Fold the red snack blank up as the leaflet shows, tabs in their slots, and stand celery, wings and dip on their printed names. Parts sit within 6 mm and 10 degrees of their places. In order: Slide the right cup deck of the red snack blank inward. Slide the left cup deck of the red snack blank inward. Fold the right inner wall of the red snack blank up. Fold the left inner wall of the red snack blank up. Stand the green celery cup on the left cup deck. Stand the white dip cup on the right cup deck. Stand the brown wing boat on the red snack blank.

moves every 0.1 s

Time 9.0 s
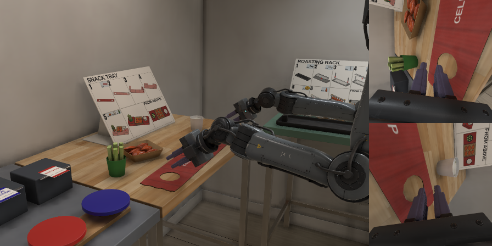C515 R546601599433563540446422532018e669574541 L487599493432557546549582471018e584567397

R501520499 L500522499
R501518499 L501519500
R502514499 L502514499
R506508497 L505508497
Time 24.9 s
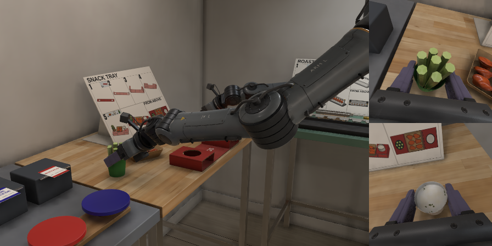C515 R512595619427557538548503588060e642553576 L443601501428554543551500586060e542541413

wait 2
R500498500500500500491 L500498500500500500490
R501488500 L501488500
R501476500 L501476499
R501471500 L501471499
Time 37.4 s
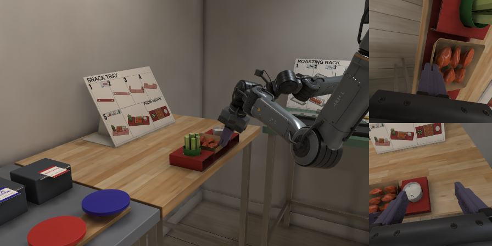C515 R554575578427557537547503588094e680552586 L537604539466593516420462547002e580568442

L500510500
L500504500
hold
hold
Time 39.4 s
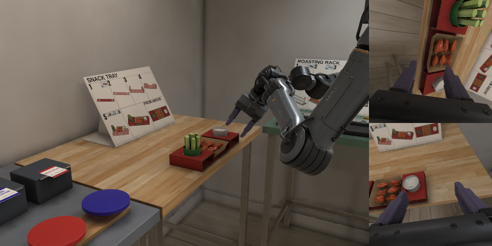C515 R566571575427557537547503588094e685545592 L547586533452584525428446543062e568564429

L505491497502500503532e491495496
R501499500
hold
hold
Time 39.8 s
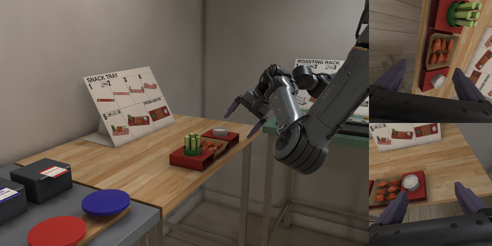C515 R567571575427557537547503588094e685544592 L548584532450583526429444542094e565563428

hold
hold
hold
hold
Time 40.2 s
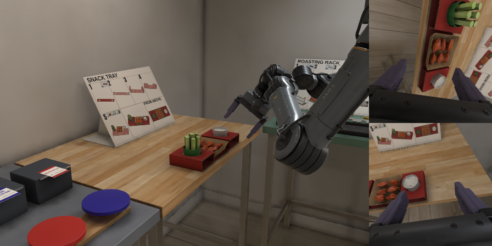C515 R567571575427557537547503588094e685544592 L548584532450583526429444542094e565563428

hold
hold
hold
hold
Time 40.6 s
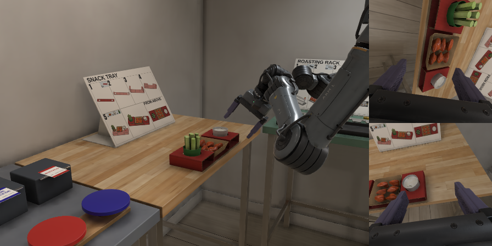C515 R567571575427557537547503588094e685544592 L548584532450583526429444542094e565563428

done
